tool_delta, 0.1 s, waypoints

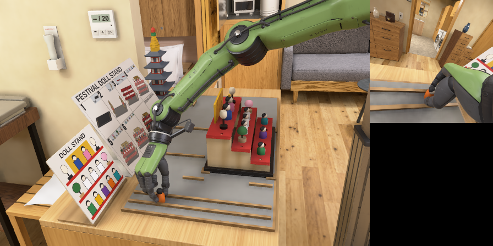R -108 557 698, 15 97 -19, -64 -5 -77, 10, tips 15 28 125, 15 63 126, 6 44 70, -10 41 62. Base. Camera 592, -3 45 89, 100 7 0

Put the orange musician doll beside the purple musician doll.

R502501492501501499490t501507499i501495499m500500500r500500499 B500500500
